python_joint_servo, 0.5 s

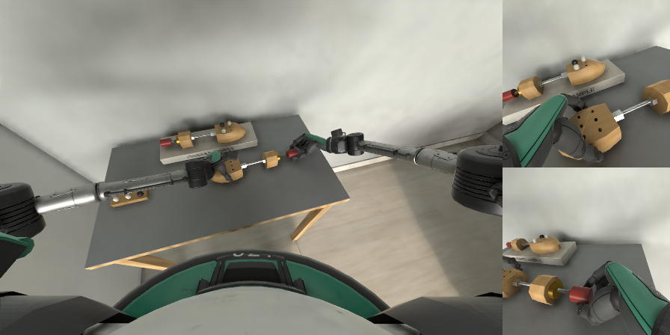R joints 63 41 -104 55 -3 37 128, 534 -171 826, -22 72 -66, 96 29 0, 14, tips 15 26 124, 15 64 125, 7 45 62, -10 43 56, -22 42 51. L joints 46 47 -84 108 8 -56 109, 452 94 827, 11 -35 -93, -95 -30 0, 77, tips 15 1 126, 24 -90 126, 6 -91 125, -11 -43 56, -22 -42 51. Torso joints 347. Base. Head 0 54. Camera 87 0 1392, 55 0 -83, 0 -100 0
right.servo_j([1.108, 0.722, -1.814, 0.959, -0.053, 0.650, 2.235])
right.gripper.move(0.014)
right.move_thumb(0.015, 0.026, 0.124)
right.move_index(0.015, 0.064, 0.125)
right.move_middle(0.007, 0.045, 0.062)
right.move_ring(-0.010, 0.043, 0.056)
right.move_little(-0.022, 0.042, 0.051)
left.servo_j([0.803, 0.819, -1.474, 1.880, 0.138, -0.974, 1.910])
left.gripper.move(0.077)
left.move_thumb(0.015, 0.001, 0.126)
left.move_index(0.024, -0.090, 0.126)
left.move_middle(0.006, -0.091, 0.125)
left.move_ring(-0.011, -0.043, 0.056)
left.move_little(-0.022, -0.042, 0.051)
torso.move(0.347)
base.move(0.000, 0.000, 0.000)
head.move(0.002, 0.951)

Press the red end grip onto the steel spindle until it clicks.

right.servo_j([1.106, 0.727, -1.812, 0.997, -0.051, 0.610, 2.237])
right.gripper.move(0.000)
right.move_thumb(0.016, 0.039, 0.121)
right.move_index(0.017, 0.052, 0.122)
right.move_middle(0.007, 0.045, 0.063)
right.move_ring(-0.011, 0.043, 0.056)
left.servo_j([0.802, 0.816, -1.475, 1.870, 0.143, -0.970, 1.909])
left.gripper.move(0.062)
left.move_thumb(0.017, -0.042, 0.123)
left.move_index(0.022, -0.068, 0.125)
left.move_middle(0.006, -0.073, 0.123)
left.move_ring(-0.011, -0.044, 0.055)
left.move_little(-0.021, -0.041, 0.051)
